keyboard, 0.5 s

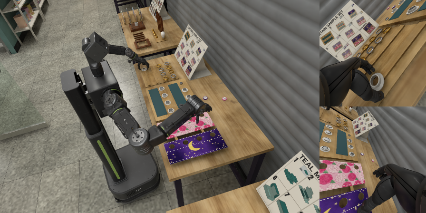R 114 867 785, 0 100 0, 52 0 85, 81, tips 13 -10 103, 18 89 104, 3 89 105, -11 90 102, -24 88 86. L -277 1054 1566, 3 100 0, -100 3 -2, 54, tips 12 -6 104, 20 -73 106, 5 -73 105, -8 -34 55, -18 -33 50. Base. Camera 1065, -9 70 71, 99 13 0

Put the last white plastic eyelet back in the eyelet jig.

L> f4
